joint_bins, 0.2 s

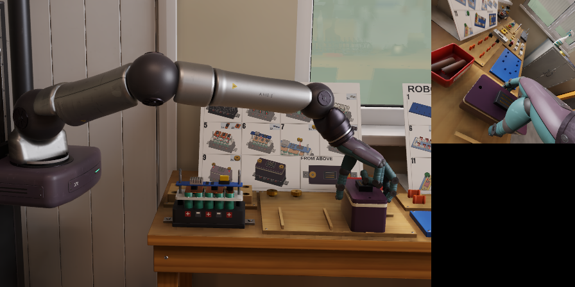R joints 24 72 68 59 -80 47 28, 778 71 60, 0 0 -100, 99 16 0, 88, tips 15 -5 124, 24 98 125, 7 98 125, -10 40 66, -21 39 59. Torso joints 568. Base. Camera 734 -1326 475, -20 96 -22, 98 20 1

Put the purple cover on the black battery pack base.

128 128 128 128 128 128 128 215 128 132 128 128 124 128 128 124 128 128 128 128 128 128 128 128 128 128 128
